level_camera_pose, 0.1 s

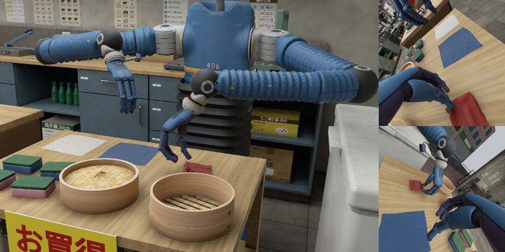R -196 317 1201, 4 100 -8, 45 -9 -89, 39, tips 15 14 144, 23 69 142, 6 68 142, -10 69 138. L -9 428 1075, 17 99 0, 98 -17 3, 24, tips 15 -22 144, 23 -61 143, 6 -61 142, -11 -62 138. Camera 1229, 1 30 96, 100 -3 0
R451579550504600492545491411039t500500500i500500500m500500500r500500500 L498607519517599500598483503024t500500500i500500500m500500500r500500500

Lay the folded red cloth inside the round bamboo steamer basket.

Rr500501500 L499610519515599500599485498024
